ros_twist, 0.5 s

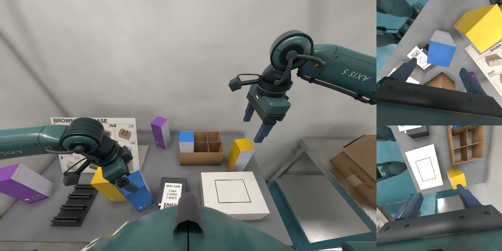R 397 -199 385, 1 0 -100, 100 1 1, 82. L 317 196 246, 8 -13 -99, 84 54 0, 103. Base. Head 0 42. Camera 113 0 648, 74 0 -67, 0 -100 0

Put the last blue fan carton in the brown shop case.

right_twist: {linear: {x: 0.000, y: 0.000, z: 0.000}, angular: {x: 0.00, y: 0.00, z: 0.00}}
right_gripper: {position: 0.082}
left_twist: {linear: {x: -0.005, y: 0.009, z: -0.058}, angular: {x: 0.00, y: 0.00, z: 0.02}}
left_gripper: {position: 0.094}
cmd_vel: {linear: {x: 0.000, y: 0.000}, angular: {z: 0.000}}
head: {pan: 0.00, tilt: 0.00}
